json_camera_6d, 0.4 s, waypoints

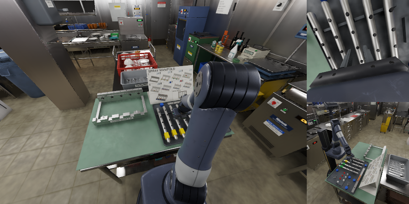R 177 115 742, -5 52 85, 98 -15 15, 34. Base. Camera 656, 0 -72 -69
{"arm": {"position": [0.177, 0.115, 0.742], "rotation": [-0.202, -0.840, 0.504, 0.978, -0.147, 0.147], "gripper": 0.034}, "base": [0.000, 0.000, 0.000]}

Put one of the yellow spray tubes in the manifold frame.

{"arm": {"position": [0.176, 0.136, 0.762], "rotation": [-0.200, -0.841, 0.502, 0.979, -0.146, 0.145], "gripper": 0.034}, "base": [0.000, 0.000, 0.000]}
